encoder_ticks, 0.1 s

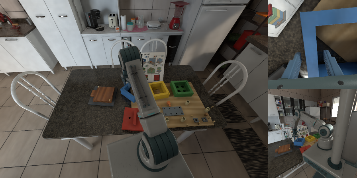R joints -1 60 -8 81 10 40 49, 657 -37 75, 0 0 -100, -86 -51 0, 44. Torso joints 592. Base. Camera -4 125 838, 60 -21 -77, -33 -95 0
2033,2726,1961,2970,2163,2504,2608,44,592,0,0,2048

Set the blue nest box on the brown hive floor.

2034,2744,1963,2964,2165,2491,2607,44,592,0,0,2048
